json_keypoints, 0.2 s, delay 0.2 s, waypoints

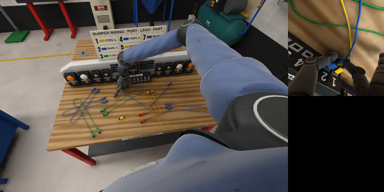R 866 -276 881, 24 -2 -97, -28 96 -9, 51, tips 0 -6 174, 15 126 155, -15 8 175. Base. Head -30 53. Camera 122 -45 1749, 52 -31 -80, -51 -86 0
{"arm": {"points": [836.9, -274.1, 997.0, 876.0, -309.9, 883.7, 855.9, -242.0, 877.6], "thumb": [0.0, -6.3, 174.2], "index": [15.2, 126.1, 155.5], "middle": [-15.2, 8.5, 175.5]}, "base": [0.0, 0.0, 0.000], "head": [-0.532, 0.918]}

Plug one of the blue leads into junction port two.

{"arm": {"points": [837.2, -274.5, 996.8, 875.1, -307.2, 883.2, 857.3, -246.4, 877.5], "thumb": [0.0, -2.6, 172.5], "index": [15.2, 126.3, 155.3], "middle": [-15.2, 3.9, 173.7]}}
